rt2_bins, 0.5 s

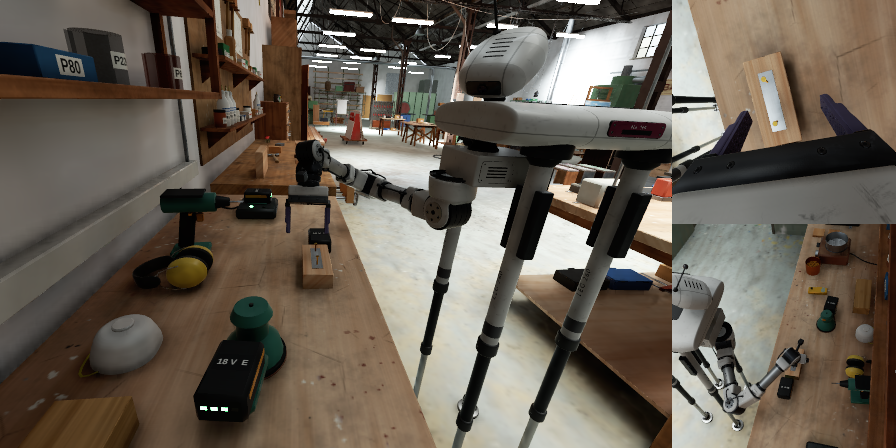R 646 -1 125, 2 44 -90, 100 -4 1, 96. Camera 678 800 465, -13 -92 -37, -99 12 5

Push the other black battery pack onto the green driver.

0 103 37 120 143 127 133 33
